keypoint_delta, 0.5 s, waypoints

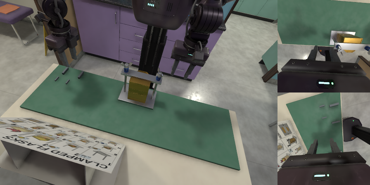R -234 412 478, 0 100 0, 36 0 93, 41. L 203 367 405, 0 100 0, -96 -1 26, 41. Base. Camera 1466, 10 77 63, 99 -12 0

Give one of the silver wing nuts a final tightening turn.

R501500499500500501500500501 L623525440500500499500499499 B500500500
